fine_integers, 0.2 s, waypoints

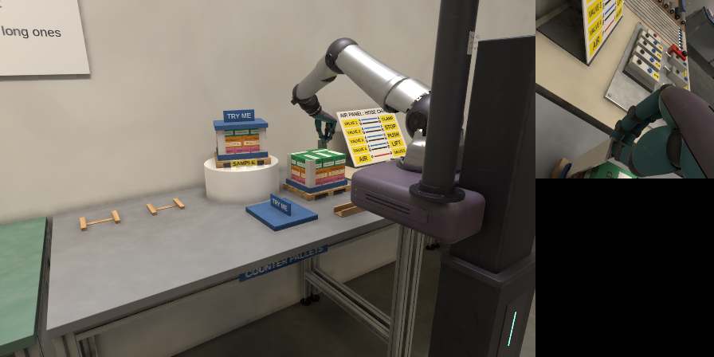R 704 -236 1010, -1 -6 -100, -4 -100 6, 0, tips 15 40 124, 24 53 126, 7 54 125, -10 43 56, -22 42 51. Base. Camera -390 695 1275, 82 -48 -29, -51 -86 -3
70431,-23647,101029,30783,-667,-96,0,1493,3986,12418,2351,5297,12572,666,5369,12481,-990,4307,5606,-2179,4169,5076,0,0,0

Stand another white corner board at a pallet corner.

69820,-23105,99765,30784,-664,-81,0,1611,4878,12082,2292,4765,12395,603,4801,12202,-1007,4291,5593,-2106,4086,5144,1,-19,0
